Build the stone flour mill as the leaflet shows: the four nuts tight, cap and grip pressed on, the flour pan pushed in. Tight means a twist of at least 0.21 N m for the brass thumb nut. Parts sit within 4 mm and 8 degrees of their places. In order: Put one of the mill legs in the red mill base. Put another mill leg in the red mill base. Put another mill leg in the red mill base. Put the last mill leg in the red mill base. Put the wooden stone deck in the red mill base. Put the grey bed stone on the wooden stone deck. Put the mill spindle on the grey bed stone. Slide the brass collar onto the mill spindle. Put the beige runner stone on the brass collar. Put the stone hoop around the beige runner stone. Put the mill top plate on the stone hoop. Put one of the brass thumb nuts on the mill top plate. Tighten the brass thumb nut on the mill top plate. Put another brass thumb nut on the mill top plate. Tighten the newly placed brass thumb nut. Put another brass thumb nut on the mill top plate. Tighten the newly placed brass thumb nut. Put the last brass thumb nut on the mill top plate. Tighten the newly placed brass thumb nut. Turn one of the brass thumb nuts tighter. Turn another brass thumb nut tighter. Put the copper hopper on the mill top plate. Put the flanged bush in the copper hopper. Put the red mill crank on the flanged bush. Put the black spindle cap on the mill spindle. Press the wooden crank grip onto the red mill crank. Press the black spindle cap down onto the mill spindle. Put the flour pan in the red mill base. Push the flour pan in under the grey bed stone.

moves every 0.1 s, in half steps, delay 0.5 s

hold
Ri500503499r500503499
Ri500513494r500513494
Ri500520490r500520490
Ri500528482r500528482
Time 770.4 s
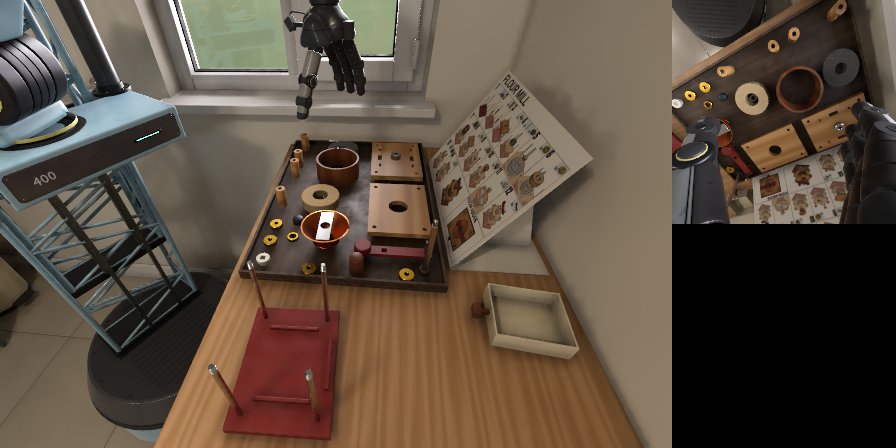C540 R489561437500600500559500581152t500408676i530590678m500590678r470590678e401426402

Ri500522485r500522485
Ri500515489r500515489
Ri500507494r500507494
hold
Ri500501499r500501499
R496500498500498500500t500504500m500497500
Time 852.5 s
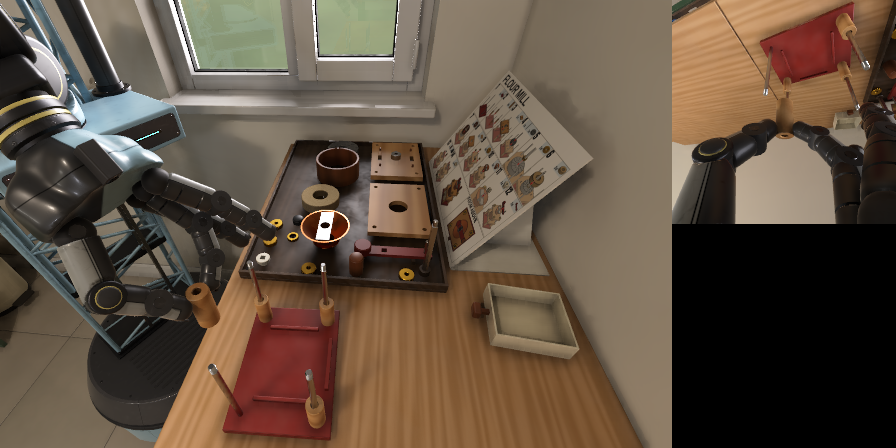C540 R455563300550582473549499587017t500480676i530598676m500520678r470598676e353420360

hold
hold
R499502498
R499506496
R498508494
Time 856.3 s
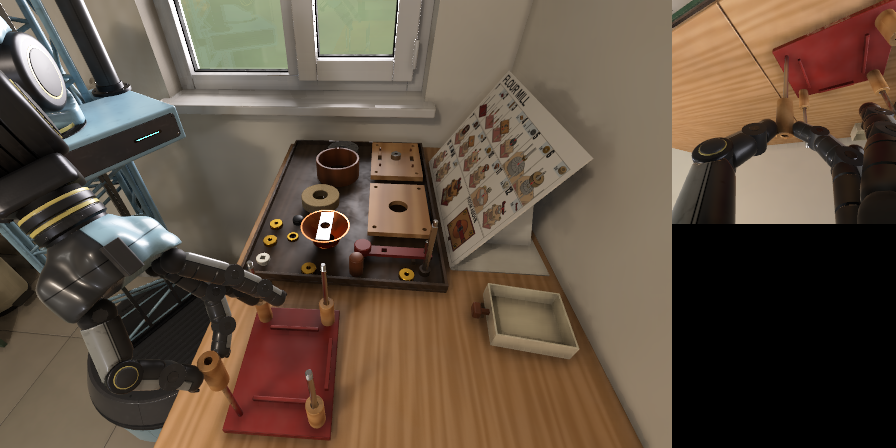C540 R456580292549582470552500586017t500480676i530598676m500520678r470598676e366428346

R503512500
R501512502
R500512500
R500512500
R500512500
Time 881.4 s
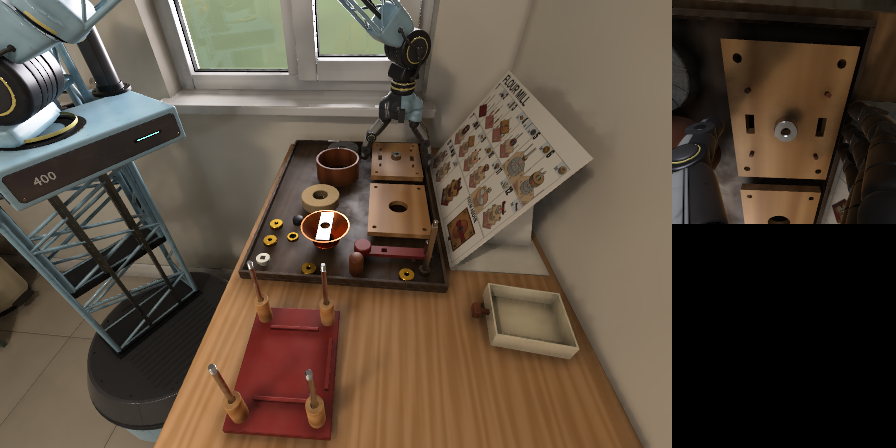C540 R535611457500600500599500489150t500412676i530586678m500586678r470586678e450473422

hold
hold
R499500498
R494500499
R490500500r500499500
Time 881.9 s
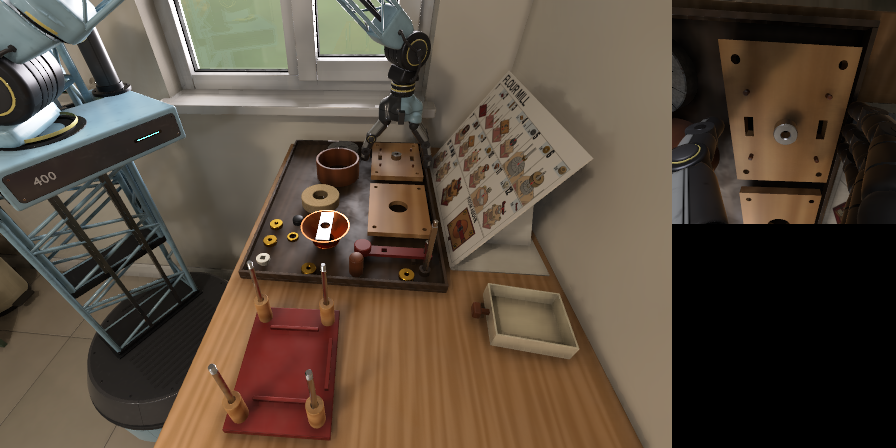C540 R536612458500600500599500489150t500412676i530586678m500586678r470586678e450473422

R488500502
R488500502
R490502500r500499500
R490502500i500499501
R492502499
R490504500
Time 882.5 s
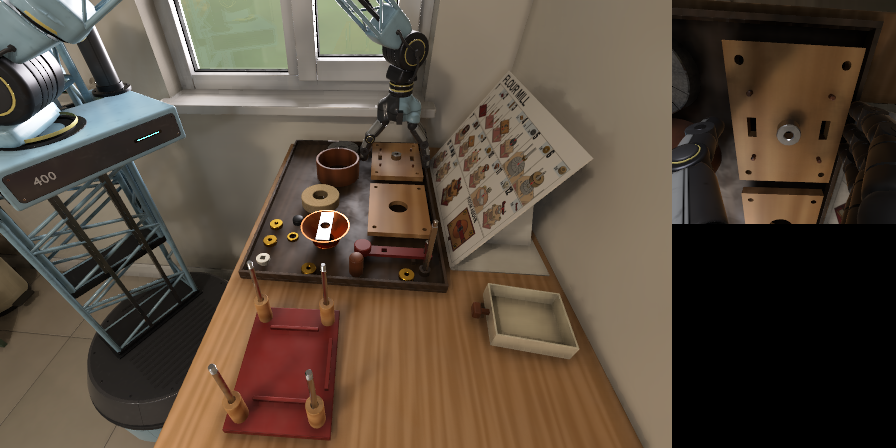C540 R534612458500600500599500489150t500412676i530586678m500586678r470586678e450473422

R490506500r500498501
R490508500i500497501
R493506501m500498501
hold
R497500500i500498500r500498500
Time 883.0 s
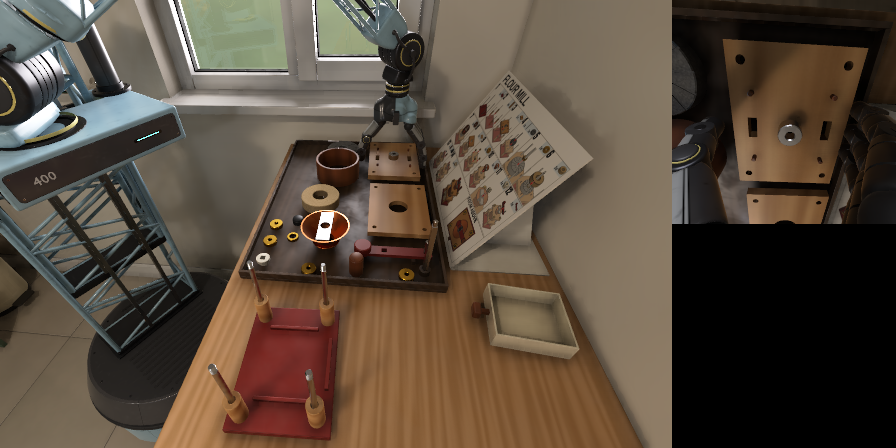C540 R532613458500600500599500489151t500412676i530587678m500587678r470587678e449471423

Ri500498500
hold
hold
R502500499t500502500m500498500
Rt500505500m500496500
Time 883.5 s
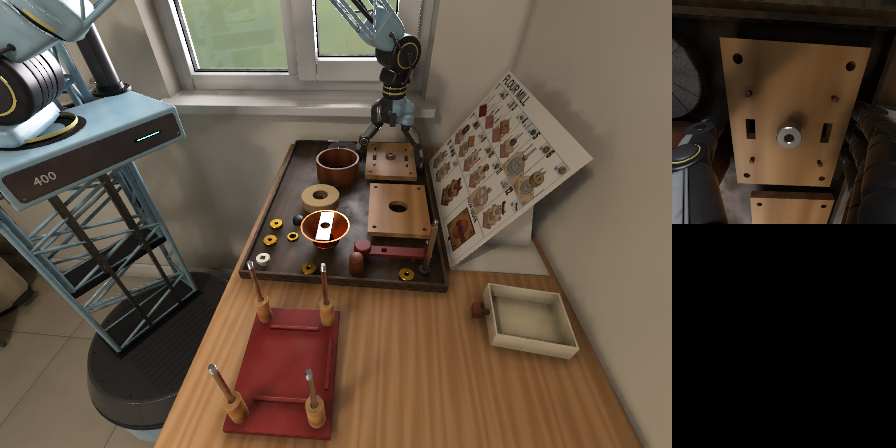C540 R531614458500600500599500489150t500412676i530586678m500586678r470586678e449471423

R503500497i500500501
Rt500504500i500501500m500501500
R502500499t500503500m500502500
Rt500503500
hold
Rt500502500
hold
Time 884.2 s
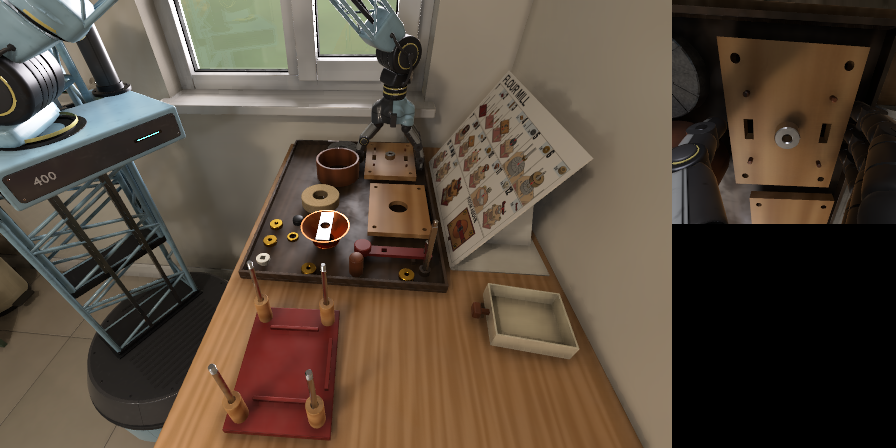C540 R531614458500600500599500489143t500416676i530585678m500583678r470584678e449471423

hold
Rt500500501i500498501m500498501r500498501
Rt500510503i500493502m500493502r500493502
Rt500522504i500487503m500487503r500487503
Rt500530503i500484503m500484503r500483503
Rt500529503i500486503
Rt500530502i500486503m500486503
Rm500486503r500485503
hold
R500498500
